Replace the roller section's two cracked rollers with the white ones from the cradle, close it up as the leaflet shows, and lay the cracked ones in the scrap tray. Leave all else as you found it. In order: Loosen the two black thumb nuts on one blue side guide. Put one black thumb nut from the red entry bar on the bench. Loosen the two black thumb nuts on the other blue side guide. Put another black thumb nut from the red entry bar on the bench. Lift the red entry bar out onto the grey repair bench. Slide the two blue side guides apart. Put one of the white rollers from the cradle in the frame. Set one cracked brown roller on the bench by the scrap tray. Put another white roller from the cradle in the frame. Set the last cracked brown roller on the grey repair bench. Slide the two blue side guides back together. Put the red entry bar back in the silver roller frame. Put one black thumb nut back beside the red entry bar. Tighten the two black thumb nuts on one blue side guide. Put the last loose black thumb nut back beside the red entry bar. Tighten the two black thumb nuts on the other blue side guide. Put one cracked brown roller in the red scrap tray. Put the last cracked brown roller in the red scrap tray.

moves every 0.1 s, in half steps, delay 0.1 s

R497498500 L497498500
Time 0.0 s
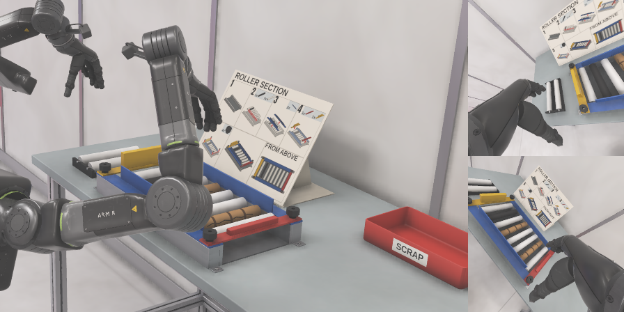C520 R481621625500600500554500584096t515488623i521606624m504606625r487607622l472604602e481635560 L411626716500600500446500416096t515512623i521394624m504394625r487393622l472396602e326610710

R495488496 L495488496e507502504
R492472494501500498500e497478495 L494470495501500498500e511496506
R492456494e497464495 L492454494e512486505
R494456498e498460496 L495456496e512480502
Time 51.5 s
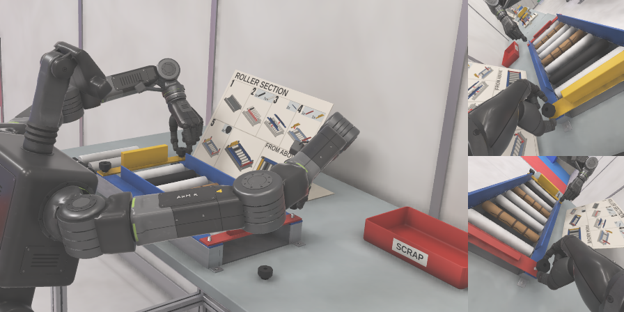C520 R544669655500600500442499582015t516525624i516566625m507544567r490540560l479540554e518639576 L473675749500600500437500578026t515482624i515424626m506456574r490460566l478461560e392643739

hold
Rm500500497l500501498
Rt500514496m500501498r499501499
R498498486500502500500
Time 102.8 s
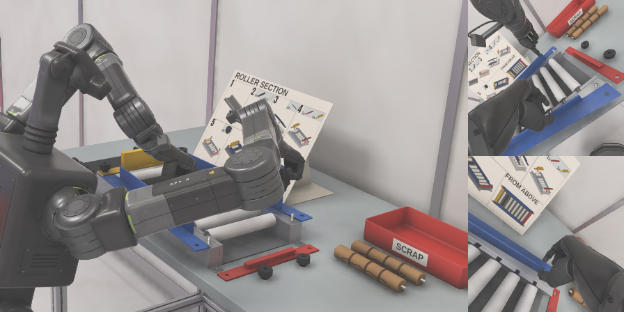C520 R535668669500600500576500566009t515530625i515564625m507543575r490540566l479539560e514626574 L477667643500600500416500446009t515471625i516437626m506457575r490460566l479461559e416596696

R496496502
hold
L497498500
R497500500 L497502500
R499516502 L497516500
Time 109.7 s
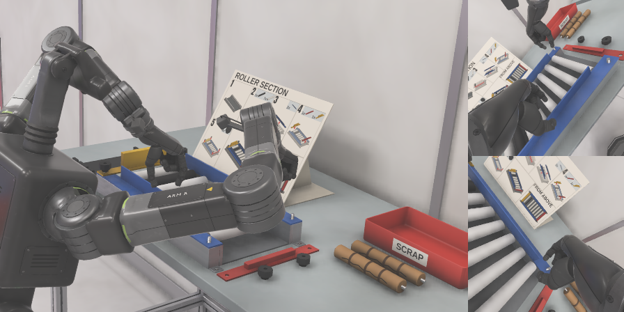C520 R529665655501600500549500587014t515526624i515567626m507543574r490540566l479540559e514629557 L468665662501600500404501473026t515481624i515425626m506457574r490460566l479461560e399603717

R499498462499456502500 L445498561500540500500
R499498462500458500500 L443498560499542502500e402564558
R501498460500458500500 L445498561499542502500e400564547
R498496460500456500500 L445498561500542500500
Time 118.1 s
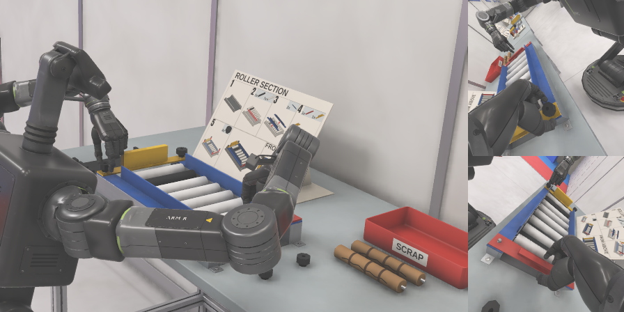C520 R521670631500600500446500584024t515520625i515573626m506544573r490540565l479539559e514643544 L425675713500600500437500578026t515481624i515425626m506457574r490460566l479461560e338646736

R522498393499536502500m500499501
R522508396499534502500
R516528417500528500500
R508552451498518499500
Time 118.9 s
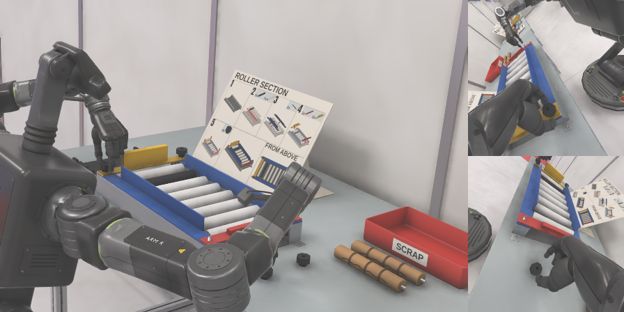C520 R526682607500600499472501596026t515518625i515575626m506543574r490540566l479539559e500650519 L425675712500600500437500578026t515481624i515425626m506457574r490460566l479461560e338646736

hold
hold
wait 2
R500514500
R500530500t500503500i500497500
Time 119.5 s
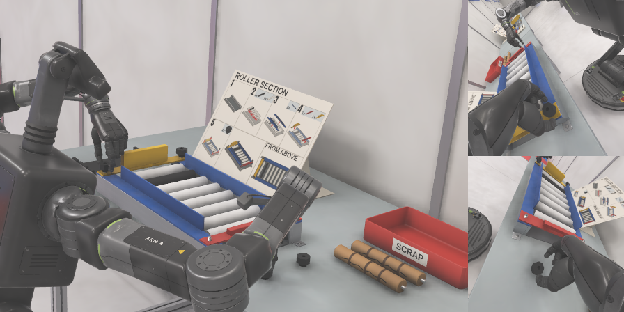C520 R526683606500600499472501596026t515518625i515575626m506543574r490540566l479539559e500651519 L425675712500600500437500578026t515481624i515425626m506457574r490460566l479461560e338646736

R498538499502500501500t500506499i500493499
R498530499t500503500i500497500
R498518499
R498506499i500502500
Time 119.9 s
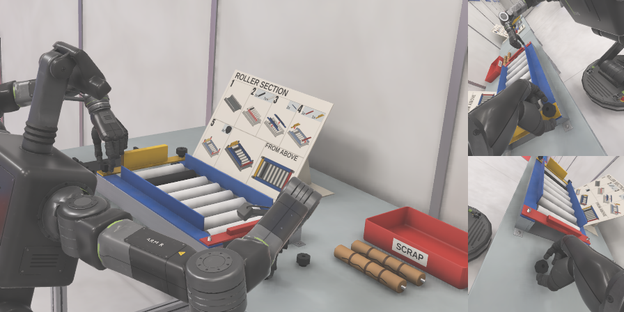C520 R526689607499600500472500596020t515522624i515571625m506543574r490540566l479539559e499652518 L425675712500600500437500578026t515481624i515425626m506457574r490460566l479461560e338646736

hold
Rt500502500i500495500
Rt500506500
Ri499494500
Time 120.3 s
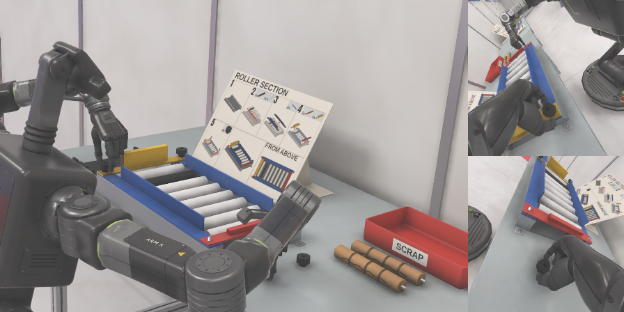C520 R526690607500600500472500596021t515522625i515572626m506543574r490540566l479539559e499652518 L425675712500600500437500578026t515481624i515425626m506457574r490460566l479461560e338646736

Rt500505500i500493500
Rt500501499i500496499
Rt500506498i501491497m500500499r500500499
Rt501513497i502487496m500500497r500500497l501501498
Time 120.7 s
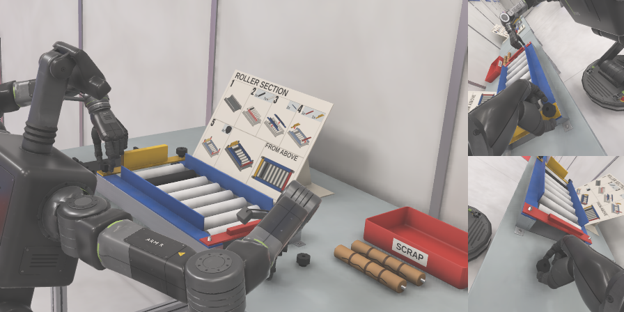C520 R526690607500600500472500596015t515525625i515567626m506543574r490540566l479539559e499652518 L425675712500600500437500578026t515481624i515425626m506457574r490460566l479461560e338646736

Rt501517496i502486496
R498494499m500500497r500500497l501500497
R498472499m500500497r500500497l500500497
R498444499t502515496m500500497
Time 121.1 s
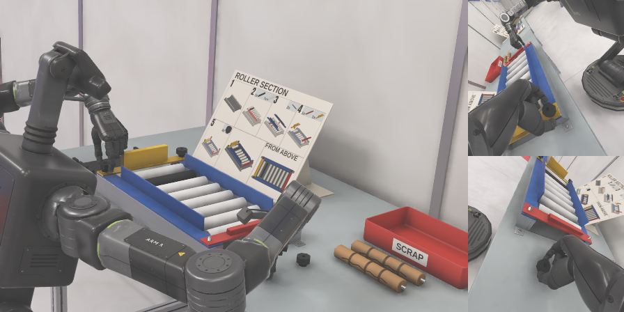C520 R526690607500600500472500596013t514526624i515565625m506543571r490541563l479539557e499652518 L425675712500600500437500578026t515481624i515425626m506457574r490460566l479461560e338646736

R497416500m500500497r500500497l500500498
R493404502m500500497r500500497l500501498e513476515
R467416513500492500500e512474517
R436438524500482500500m500500497r500501497l500501498
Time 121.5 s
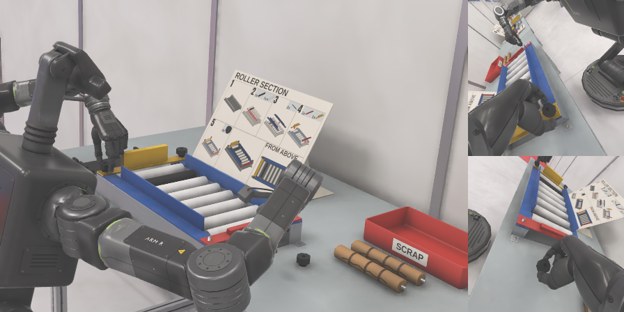C520 R526677607500600500472500596013t515526624i515566625m507544567r490540560l479540554e500650520 L425675712500600500437500578026t515481624i515425626m506457574r490460566l479461560e338646736

R405466535500470500500
R390486541500466500500
R387498544500466500500m500501498r499501499l500501499
R397504539500468500500
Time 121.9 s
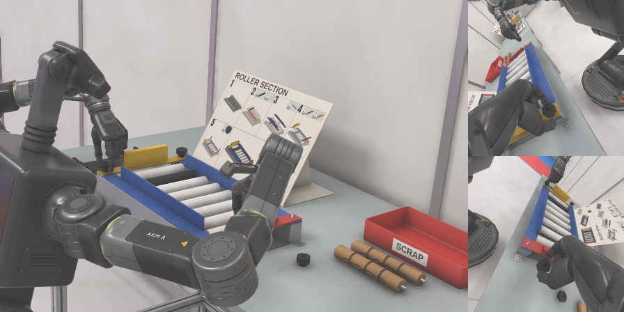C520 R511668613500600500457500590013t515527624i515566625m507544565r490541557l478540552e503646523 L425675712500600500437500578026t515481624i515425626m506457574r490460566l479461560e338646736

R429512526500478500500
R462520513502488501500m500501499r500501499
R488518503e498496499
Re496496495
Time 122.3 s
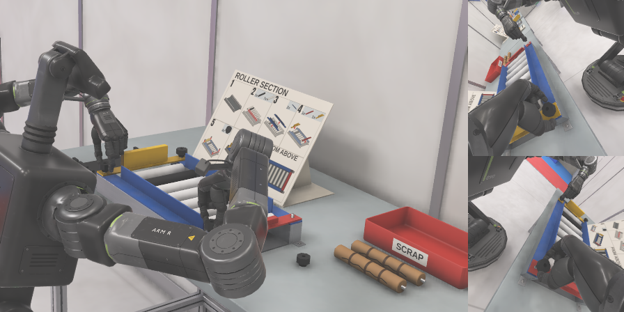C520 R496671619501600500443501582014t515527624i515566625m507545563r490542556l478541551e506646528 L425675713500600500437500578026t515481624i515425626m506457574r490460566l479461560e338646736

hold
hold
L498498499
R498500499
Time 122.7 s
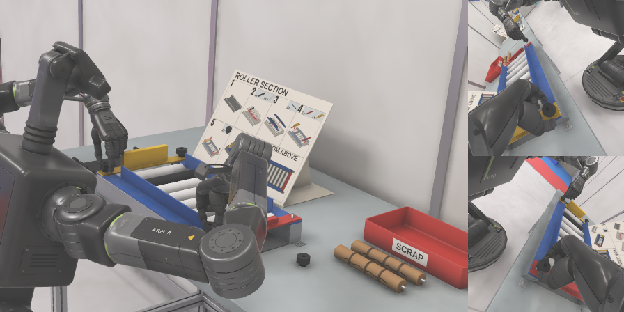C520 R496672619500600500442500582014t515527624i515566625m507545562r490543556l478541551e505645527 L425675712500600500437500578026t515481624i515425626m506457574r490460566l479461560e338646736

R500506497499500502500
R500510497
R500512497
R498508499
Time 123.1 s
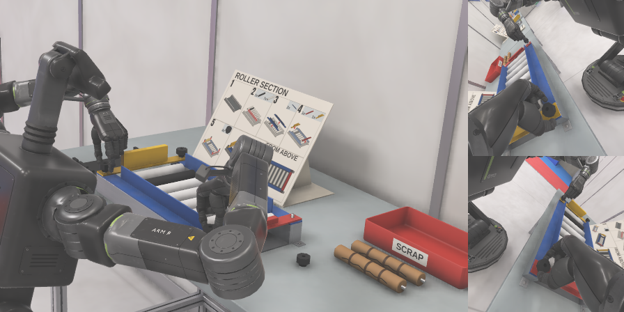C520 R496674619499600500442500582014t515527624i515566625m507545562r490543556l478541551e505646527 L425675712500600500437500578026t515481624i515425626m506457574r490460566l479461560e338646736

hold
R498500499
Rt500514497
hold
Rt500511497i502489497
Rt500504499i500496499
Rt500499500i500501500
Rt500499500i500501500
Rt500498500i500502500
Rt500498500i500502500
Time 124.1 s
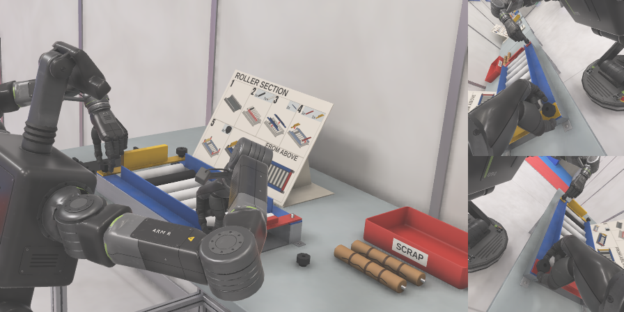C520 R496675619499600500443500582017t515524624i515568626m507545562r490543556l478541551e505646527 L425675712500600500437500578026t515481624i515425626m506457574r490460566l479461560e338646736

Rt500494500i500507500m500499502r500499501l500499501
Rt500494500i500507500m500499505r500497503l500499504
Rm500499506r500498506l500499503
Rt500498500m500500506l501499506
Rm500500506r500500503l501499504
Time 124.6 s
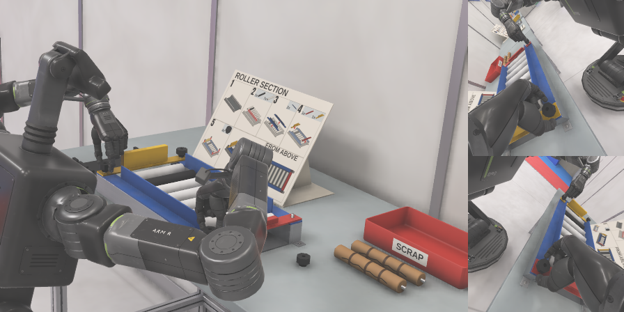C520 R496675619499600500442500582026t515519624i515575626m507544567r490540559l478540554e505646527 L425675712500600500437500578026t515481624i515425626m506457574r490460566l479461560e338646736

Rm500500505r500500502l501499504
Rm500499504r500500502
Rr500500502
R502496497r500500502l500500501 L494498501
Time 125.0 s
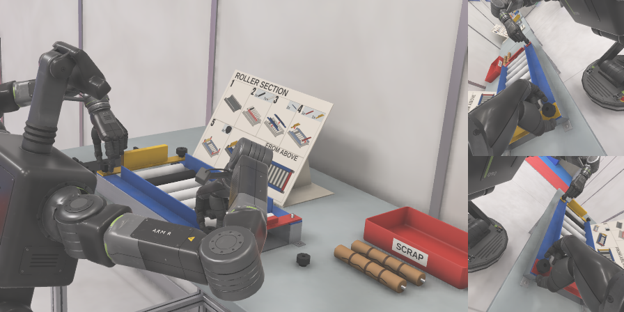C520 R496675619499600500442500582027t515518624i515575626m507544574r490540563l479539559e505646527 L425675712500600500437500578026t515481624i515425626m506457574r490460566l479461560e338646736

R524496488r500500502 L473498509
R547498478 L451498515
R550498475 L447498517
R536498477 L459498517
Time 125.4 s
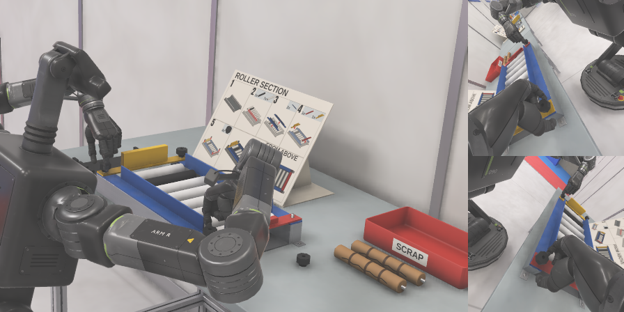C520 R501674616499600500442499582029t515518624i514581626m507543574r490540566l478539560e505647526 L419675714500600500437501578029t515481624i514418626m506457574r490460566l479461560e334648734

R518500476i501492499 L478500521i500509499
R502500474498500499500i502491499 L493500525i500510499
R487500475i502491499 L510498526i500509499
R473498476i502493500 L523498526i499506499
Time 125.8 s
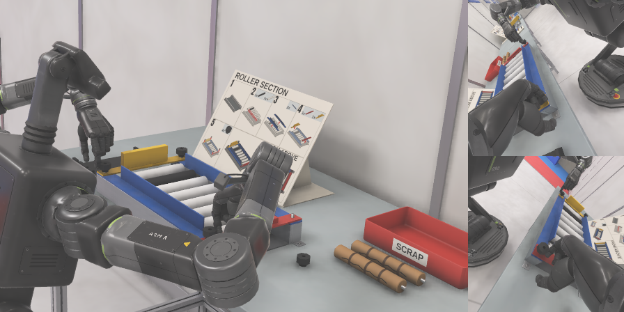C520 R505674612500600500443500582027t515518624i514576625m507543574r490540566l478539560e503648524 L415675718500600499438500578026t515482624i516426625m506457574r490460566l479461560e330650732

R459500481i502497500 L535498517
R453502492i501504501 L541500509i497494501
R456502504i501509502 L540500498i497489502
R466502514i500512503 L535502487i497484503
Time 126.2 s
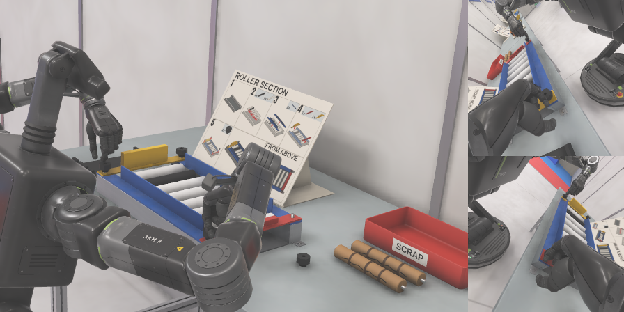C520 R498674609500600500443500582020t515518624i516563623m507543574r490540566l478539560e500649520 L421675721500600500437501578019t515482624i516439623m506457574r490460566l479461560e335648735

R481502521i499514502 L521502476i497482503
R496500525i498513501 L508502471i498481502
R510498523i498510500 L490500470i499487500
R523498523i498508500 L477498474
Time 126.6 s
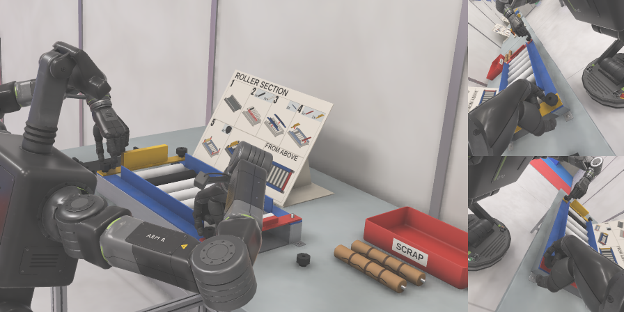C520 R495675613499600499442500582027t515518624i517576626m507543574r490540566l478539560e502648522 L425675718500600500437500578028t515482624i513420626m507456574r490460566l479461560e339647736

R533498516i498503500 L466498481i501503500
R539498508i498498500 L462500491i502507500
R536498495i498495500 L463500499i502511500
R529498485i499492500 L467498510i502513500
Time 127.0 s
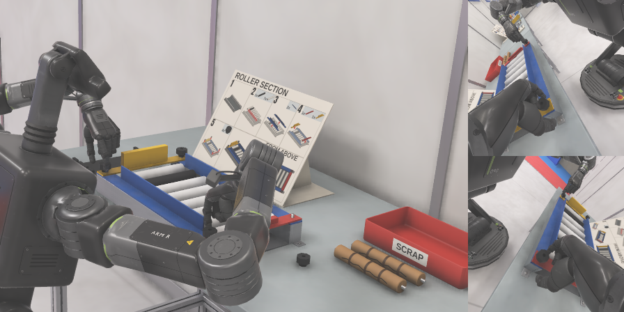C520 R502675616499600500442500582031t515518624i514585626m507543574r490540566l478539560e505648526 L419675715500600500437500578031t515482624i514415625m506456574r490460566l479461560e334649734

R516498477i500491500 L478498518i501515499
R501498476i501491500 L492498527i501514499
R486498476i502490499 L509500527i500510499
R473500476i502492499 L523498526i500505499
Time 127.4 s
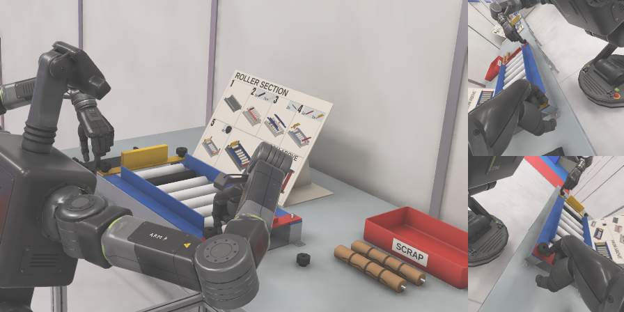C520 R505675612500600500443500582027t515518624i513578626m507543574r490540566l478539560e503648524 L416675718500600500437500578024t515482624i516429625m506456574r490460566l479461560e330650732

R458500483i502496499 L535498517i499500500
R453502492i501503501 L539500508i498494501
R456502504i501508502 L540502498i498489502e535484517
R466502514i500512502 L534502489i497484502e527484511
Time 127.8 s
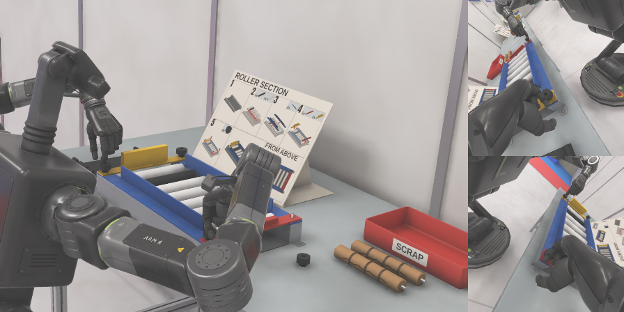C520 R498674609500600500443500582020t515518624i516564623m507543574r490540566l478539560e500649520 L422675721500600500437500578018t515482625i517440623m506456574r490460566l479461560e335649735

R480502522i499514502 L522502479i497481503
R495500526i498513501 L506502469i498479502
R512498524i498510501e517490523 L489500469i499485501
R524498521i498507500e514490521 L477498474
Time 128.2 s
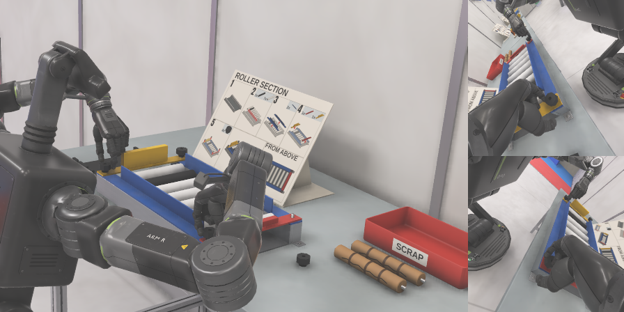C520 R495675613499600499442500582027t515518624i516577626m507543574r490540566l478539560e502648522 L425675718500600500437500578028t515482624i513421625m507456574r490460566l479461560e338647736

R533498516e511492516 L467498484i501501500
R538498507i498498500e507496511 L463498492i501507500
R536498495i498494500 L463498499i502511500
R529498485i499491500 L468498508i502513500
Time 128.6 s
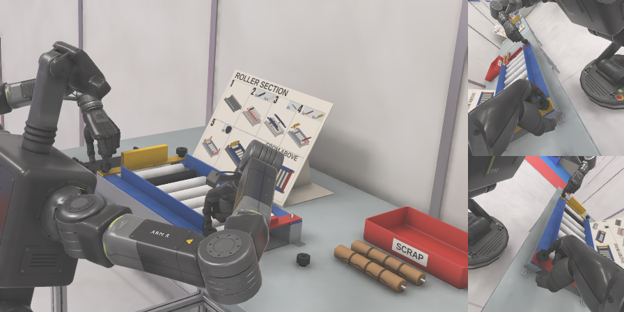C520 R502675616499600500442500582032t515518624i514586626m507543574r490540566l478539560e504647525 L419675715500600500437500578031t515482624i514414625m506456574r490460566l479461560e333648734

R516498479i500489500 L478498518i502515500
R503498477i502489499 L492500527i501513499
R486500476i502490499 L509500527i500510499
R473500476i502492499 L523498526i499505499
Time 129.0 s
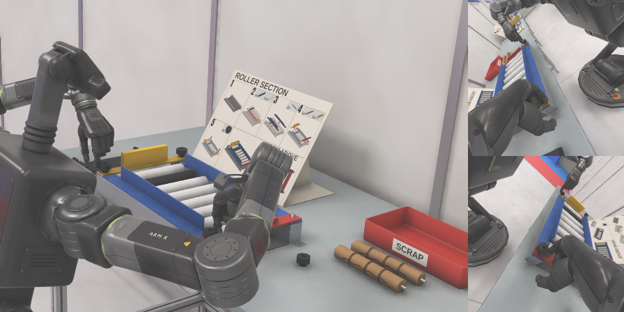C520 R505675612500600500443500582027t515518624i513577625m507543574r490540566l478539560e503648524 L416675718500600500437500578024t515482624i517428625m506456574r490460566l479461560e330650732

R459500481i502496500 L535498517i498501500
R453500492i501502501 L540500513i498495501
R458502505i500507502 L542502515i497490501
R466502514i500511502 L540502513i497485502
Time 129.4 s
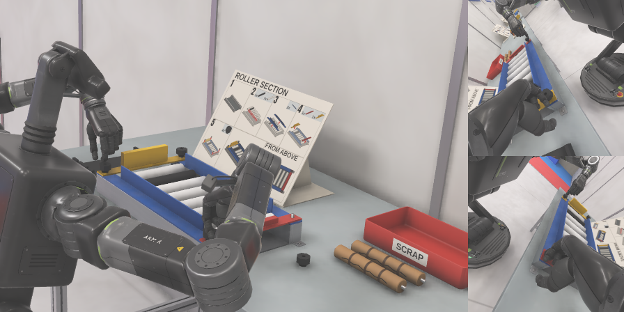C520 R498675609500600500443500582020t515518624i516564624m507543574r490540566l478539560e500649520 L422675722500600500437500578019t515482625i516439623m506456574r490460566l479461560e335648735

R480502522i499513502 L537502488i498485502
R494500528i499514502 L528500461i500493501
R509498527i498511501 L504498442i501499500
R524498524i498509500 L482498445
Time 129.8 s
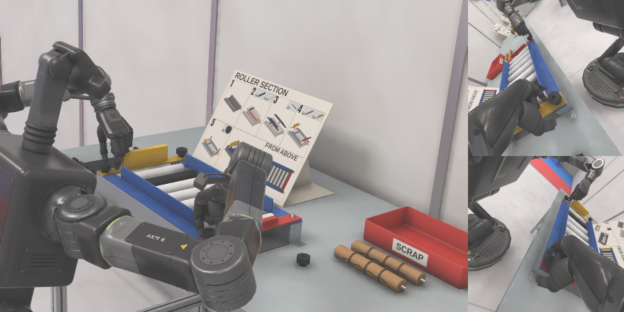C520 R495675613499600499442500582026t515518624i517575626m507543574r490540566l478539560e502648522 L428676718500600500437500578027t515482624i514423626m507456574r490460566l479461560e341647737

R535500514 L480498464
R538500507i498499499 L489498484i500501500
R536498495i498495500
R531498486i499491500
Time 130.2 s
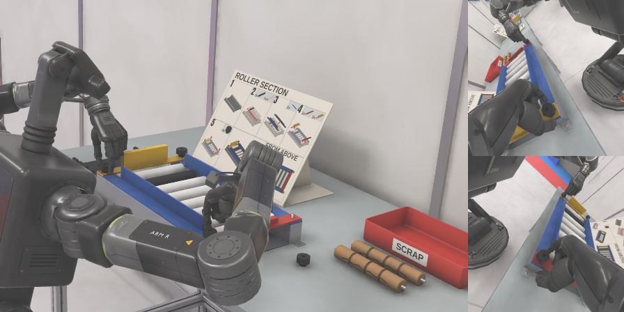C520 R501675616499600500442500582031t515518624i514586625m507543574r490540566l478539560e504648525 L425676712500600500437500578026t515482624i515424625m506456574r490460566l479461560e338647736

R516498477i500490500
R501498476i501492500
R484498475i502492499
R471498475i502493499
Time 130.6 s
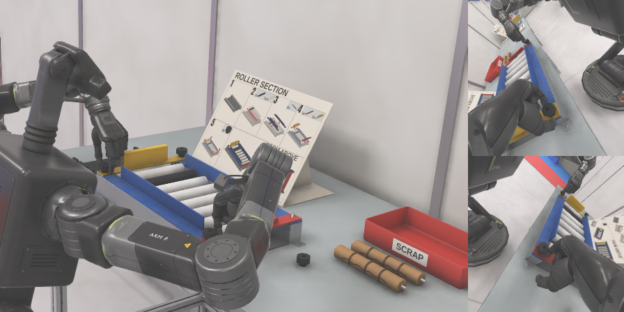C520 R505675612500600500443500582027t515518624i513577625m507543574r490540566l478539560e503648523 L425676712500600500437500578026t515482624i515425625m506456574r490460566l479461560e338647736

R458498483
R452500493 L496498499
R457502507i500506502
R467502517i500510502
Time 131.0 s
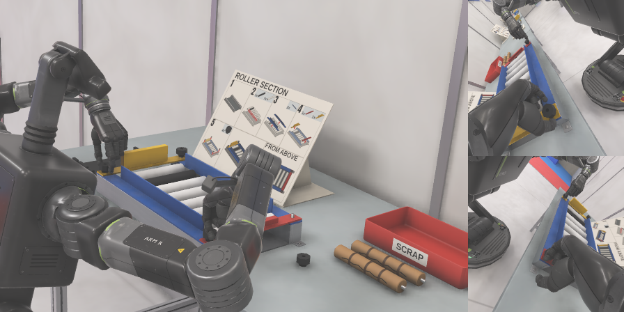C520 R498675609500600500443500582021t515518624i516565623m507543574r490540566l478539560e500649520 L425675712500600500437500578026t515482624i515425625m506456574r490460566l479461560e338647736

R482500524i499512502e512490514
R492500529i499513502e516486522
R499498540i499511501
R503498545i498509500
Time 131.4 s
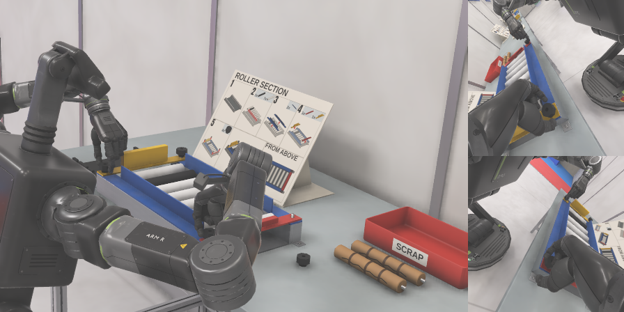C520 R495675613499600499442500582026t515518624i516576626m507543574r490540566l478539560e502648522 L425676712500600500437500578026t515482624i515425625m506456574r490460566l479461560e338647736

R501500534
Ri499497500
R497498500i500495500
hold
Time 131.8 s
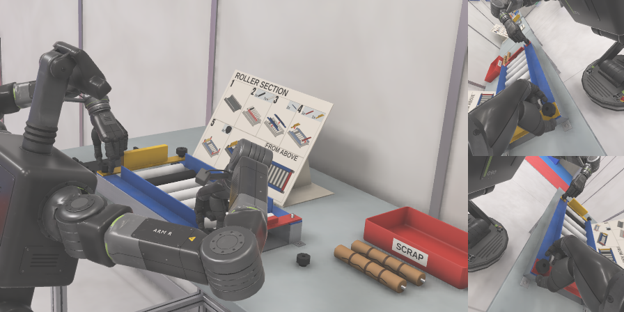C520 R496676619499600499443500582028t515518624i514579626m507543574r490540566l478539560e505646527 L425676712500600500437500578026t515482624i515425625m506456574r490460566l479461560e338647736

hold
Ri500499500
hold
L500498497
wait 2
